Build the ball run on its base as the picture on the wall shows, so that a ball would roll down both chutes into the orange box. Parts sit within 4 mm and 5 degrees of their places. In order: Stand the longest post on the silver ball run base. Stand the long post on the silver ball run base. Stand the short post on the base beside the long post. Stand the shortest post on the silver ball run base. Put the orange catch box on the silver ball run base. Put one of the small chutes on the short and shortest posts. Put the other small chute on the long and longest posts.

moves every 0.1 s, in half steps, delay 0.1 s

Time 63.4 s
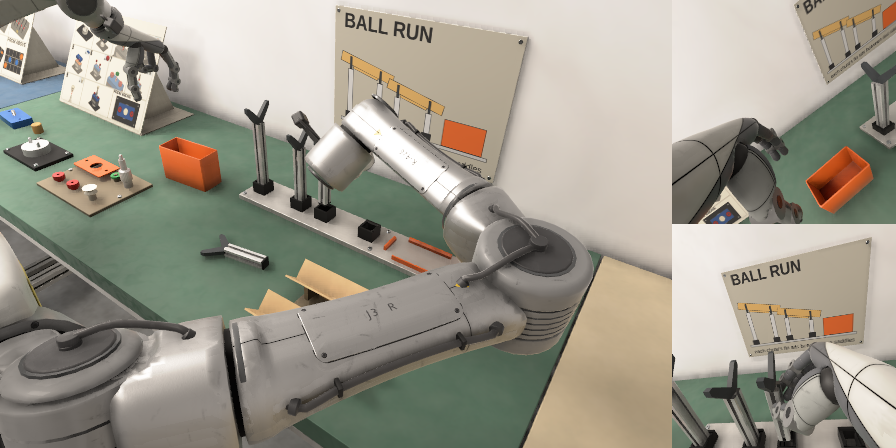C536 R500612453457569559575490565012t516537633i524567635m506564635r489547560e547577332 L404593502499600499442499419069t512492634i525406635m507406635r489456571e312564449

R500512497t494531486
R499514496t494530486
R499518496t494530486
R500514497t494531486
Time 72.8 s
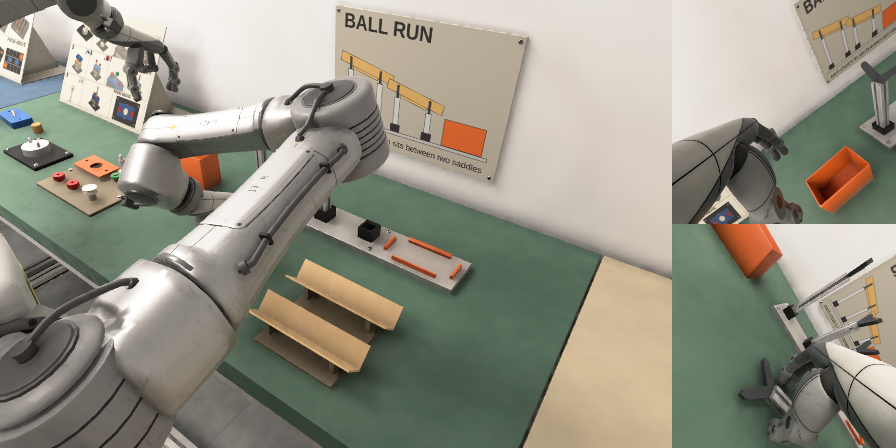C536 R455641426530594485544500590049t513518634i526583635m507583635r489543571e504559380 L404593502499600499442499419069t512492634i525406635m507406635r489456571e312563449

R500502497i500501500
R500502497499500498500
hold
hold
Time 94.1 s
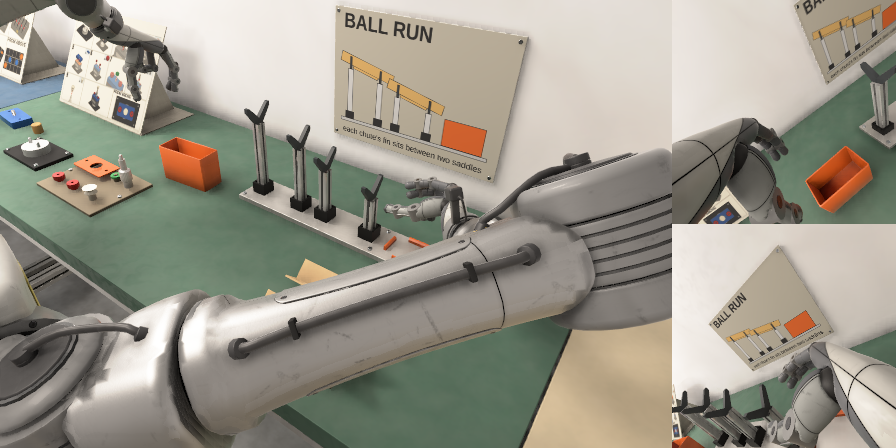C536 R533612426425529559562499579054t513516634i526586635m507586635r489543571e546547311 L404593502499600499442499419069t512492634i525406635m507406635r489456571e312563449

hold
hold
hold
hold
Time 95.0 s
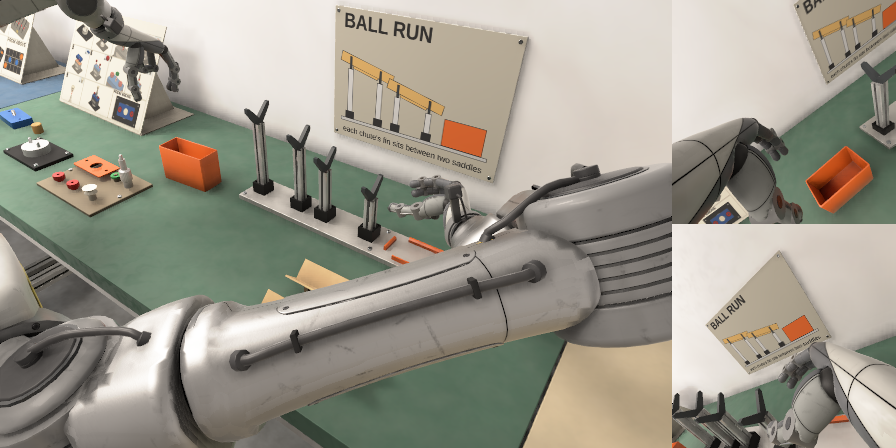C536 R536612427430533563565495575054t513516634i526586635m507586635r489543571e547548307 L404593502499600499442499419069t512492634i525406635m507406635r489456571e312564449

R562482473488528461500
R568480453480528457500
R566478432472526456500e499520410
R559476409462520456500e494516406
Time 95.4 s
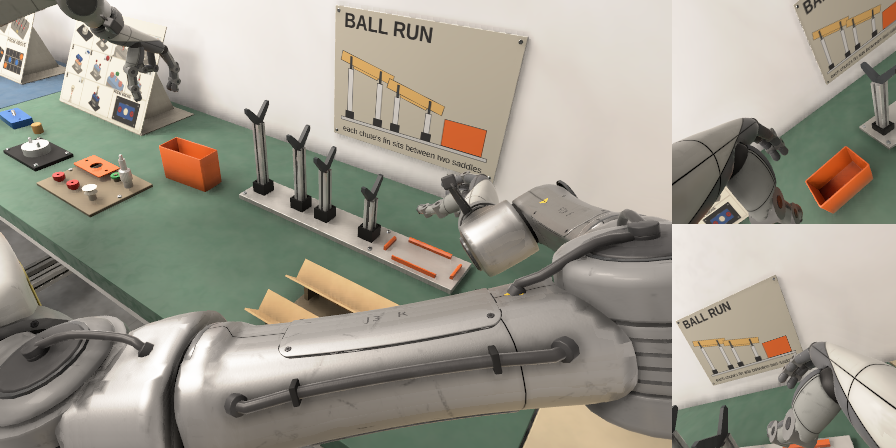C536 R549609422454554570576482563054t513516634i526586635m507586635r489543571e548551293 L404593502499600499442499419069t512492634i525406635m507406635r489456571e312563449

R546474389454512457500e485508408
R531474373447502460500e478502409
R517474364443494465500e474500414
R503470362444486470500e471496422
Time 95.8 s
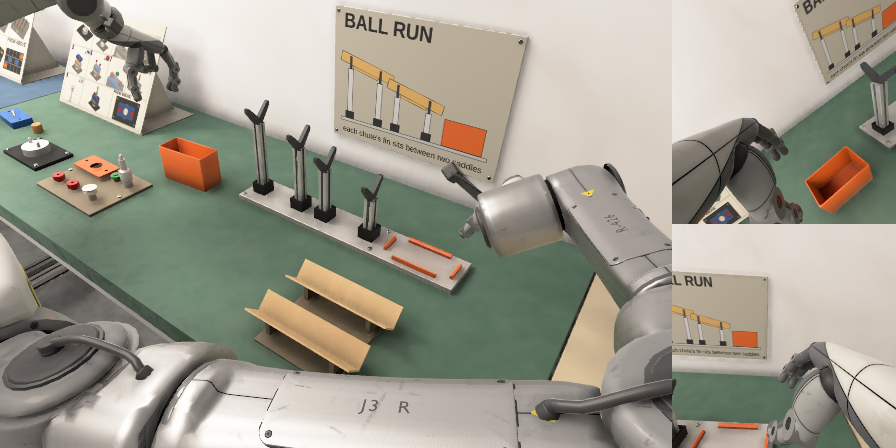C536 R561606399482584552575478562054t513516634i526586635m507586635r489543571e545553272 L404593502499600499442499419069t512492634i525406635m507406635r489456571e312564449

R489470367447482477500
R482472378451480482500
R480474397459482486500e477494457
R482478423468484491500
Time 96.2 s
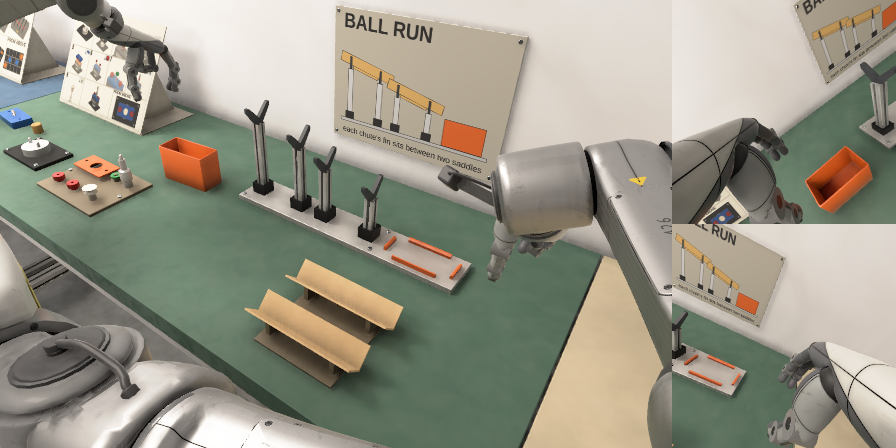C536 R560601371496598517565490575054t513516634i526586635m507586635r489544571e538551256 L404592502499600499442499419069t512492634i525406635m507406635r489456571e312564449

R488488451479490496500
R494492479489496498500
R498498494496498501500
hold
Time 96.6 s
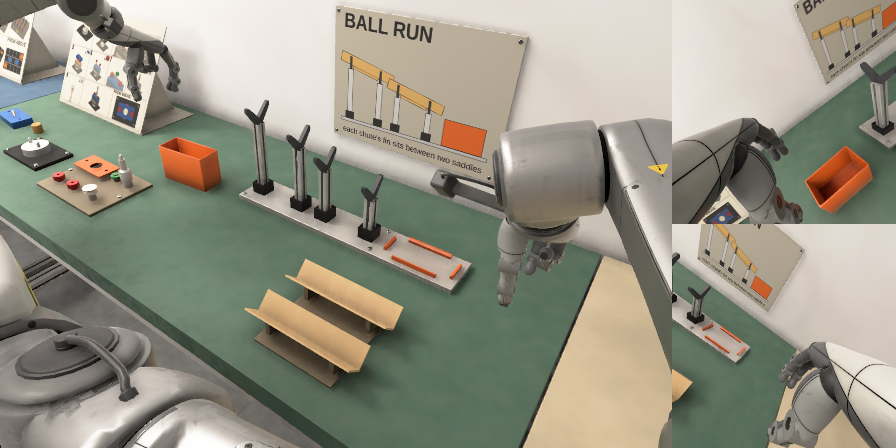C536 R558598359500600501559499581054t513516634i526586635m507586635r489543571e535550251 L405593502499600499442499419069t512492634i525406635m507406635r489456571e312563449

hold
hold
Lt500501501i500498501
Lt499506501i500493501m500496501r500502508
Lt498512501i500489501m499489501r499495534
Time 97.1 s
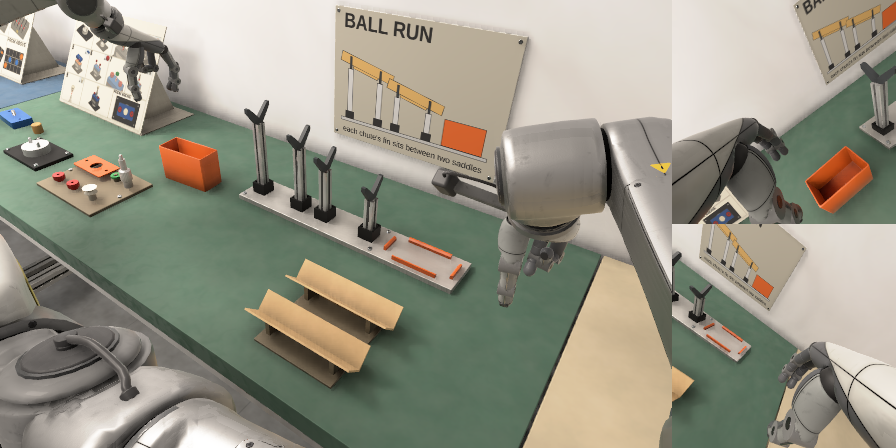C536 R558598359499600500558500581054t513516634i526586635m507586635r489544571e535550251 L405592502499600499442499419070t512492634i525406635m507406635r489456571e312563449

Lt498515499i499489500m499484500r498470555
Lt498512498i499489498m499486499r497435549
Lr498442526
Li500496499r502461503
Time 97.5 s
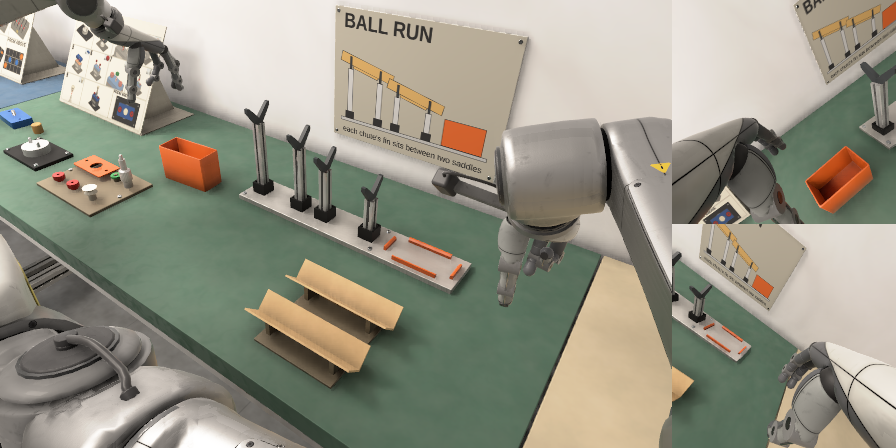C536 R558598359499600500558500581054t513516634i526586635m507586635r489543571e535550251 L405593502499600499442499419100t509507634i525392636m506391635r486427628e312563449

Lr502485498
Lt500497501i500502501m500502501r502495498
L510510497t501493501i500507501m500505501r501503499
L524528495500496500500i500506500m500506500
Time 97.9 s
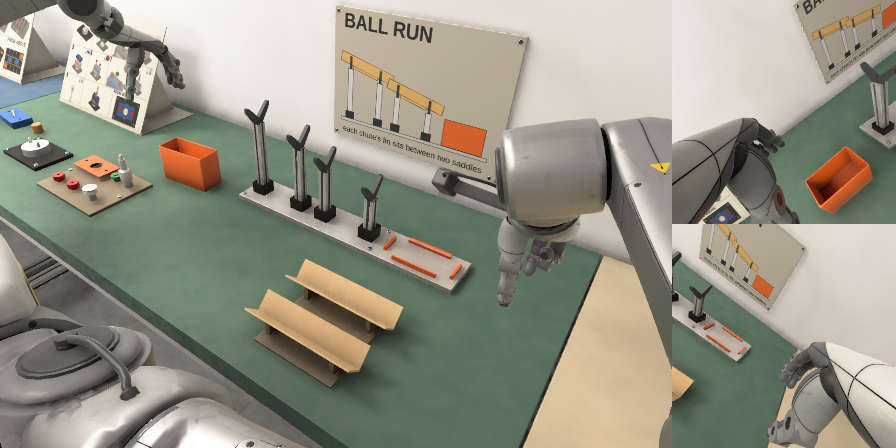C536 R558598359499600500558500581054t513516634i526586635m507586635r489543571e535550251 L405593502499600499442499419103t509510633i525388635m506388635r488388632e312563449

L535548493500492500500i500504500r500505500
L540558490500490500500t501497500i500503500m500504500r500505500
R499498498 L537566486500492500500t500494501i500504501m500502500
L533566485502492499500t500501500i501500500m500501500r500501500
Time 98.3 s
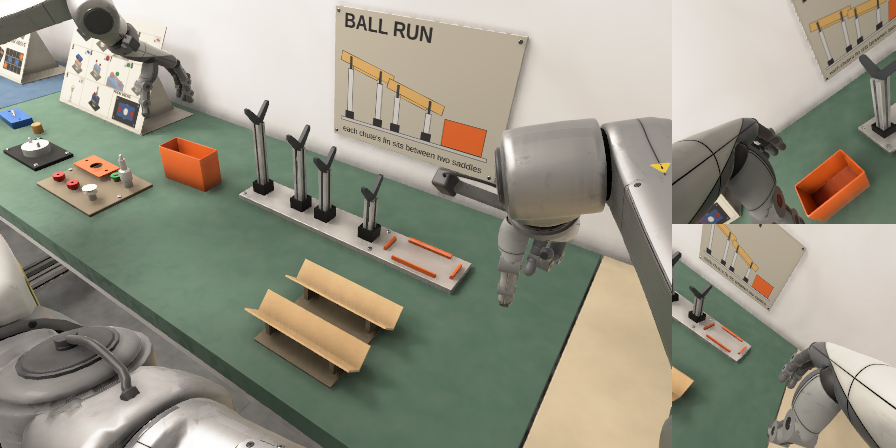C536 R558598359499600500558500581054t513516634i526586635m507586635r489543571e535550251 L411601501499600499446498416091t510502634i524395636m506395635r488395631e316567452

L526564485502492499500t500501500i500499500r500501500
L519558485t500488500i500506500m500504500
L510538490t501473500i499515501m500508500
Lt500503499i500498499m500501500
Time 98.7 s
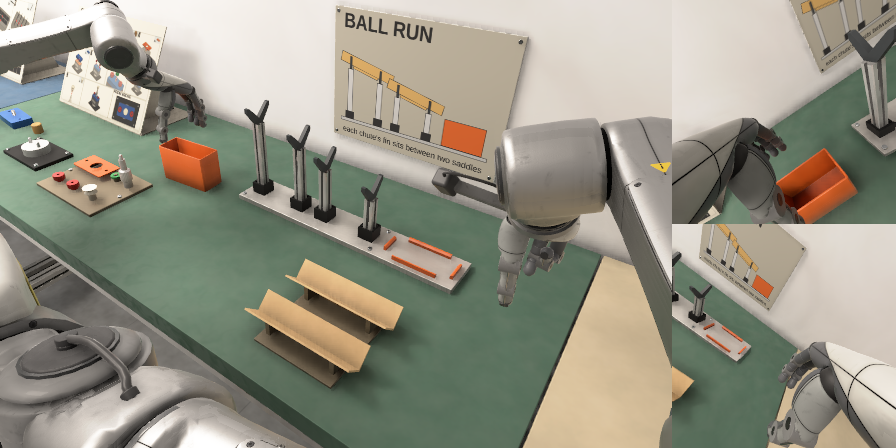C536 R558598359499600500558500581054t513516634i526586635m507586635r489543571e535550251 L417615498499600499450499414086t510499635i525397636m506396635r488397631e320572455

L500500497t499509499i500497499m500501500r500502500
Lt498516499i501492499m500496500r500499500
L499498498r500499500
Li500498500
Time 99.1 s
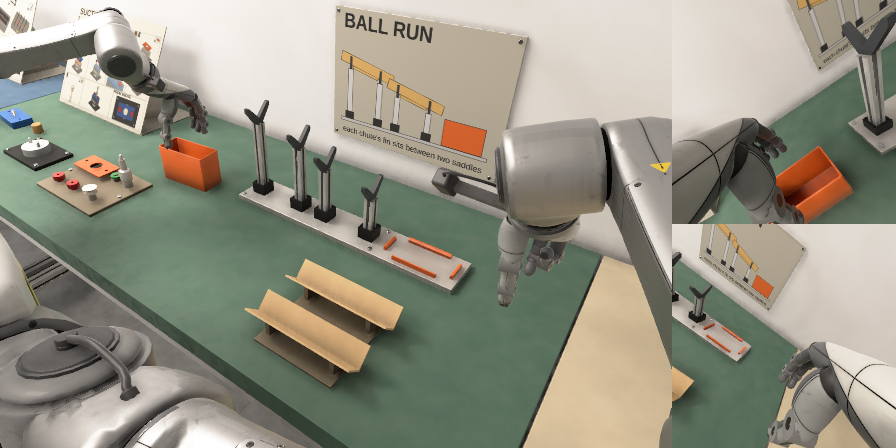C536 R558598359499600500558500581054t513516634i526586635m507586635r489543571e535550251 L418617497499600499450499414082t511498634i525399635m506399635r489398631e320573455

L499502498
L502514496
L505528496500498500500
L505536496
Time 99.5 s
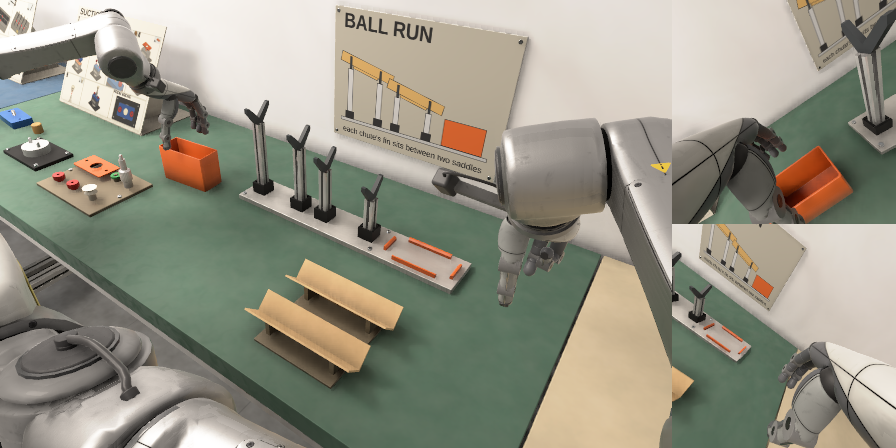C536 R558598359499600500558500581054t513516634i526586635m507586635r489543571e535550251 L418618497499600499450499414087t510501634i525397635m506397635r488397631e320574455

L505538496
L504538495
L504532495499500498500
L502516496
